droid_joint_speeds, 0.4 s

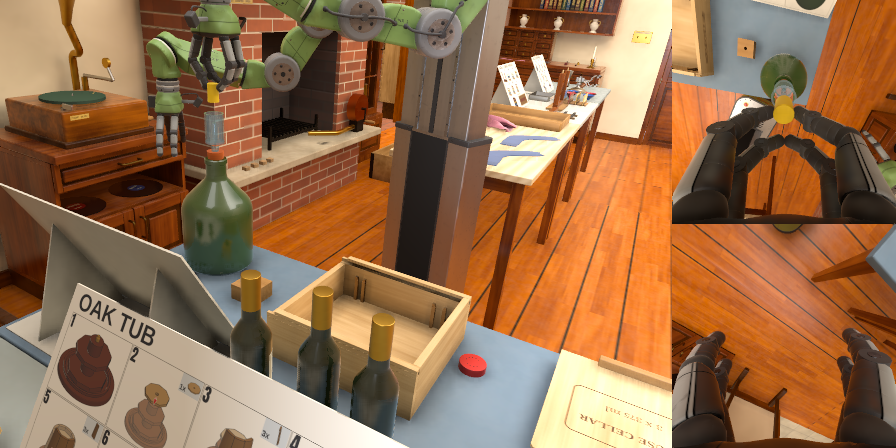R joints 28 39 -19 85 132 133 47, 526 -435 935, 0 1 -100, 56 83 1, 126, tips 18 -74 147, 18 74 147, -18 74 147, -18 -74 147. L joints -26 36 51 31 108 162 -108, 581 -51 1165, 0 0 -100, 46 -89 0, 17, tips 18 16 147, 18 -17 147, -18 -6 143, -18 8 144. Torso joints 834. Base. Camera 1094 922 1336, -61 -69 -40, -76 64 6

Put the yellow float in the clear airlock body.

[0.00, 0.00, 0.02, 0.04, -0.08, 0.11, -0.08, 0.00, 0.000, 0.000, 0.000, 0.000, 0.000, 0.000, 0.000, 0.000, 0.000, 0.000, 0.000, 0.000, 0.00, -0.01, -0.03, 0.03, 0.02, -0.02, 0.01, 0.98, 0.000, 0.005, 0.001, 0.000, -0.004, 0.001, 0.000, -0.005, 0.000, 0.000, 0.005, 0.000, -0.021, 0.000, 0.000, 0.000]
